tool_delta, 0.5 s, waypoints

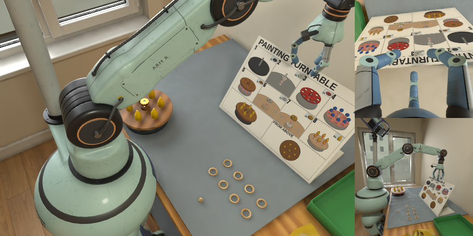R 386 548 676, -9 99 -6, -3 5 100, 60, tips 0 -38 147, 33 19 147, -33 19 147. Base. Camera 844, -1 76 65, 100 1 0

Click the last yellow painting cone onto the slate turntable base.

R584466471494491500501t500501500i500500500m500500500
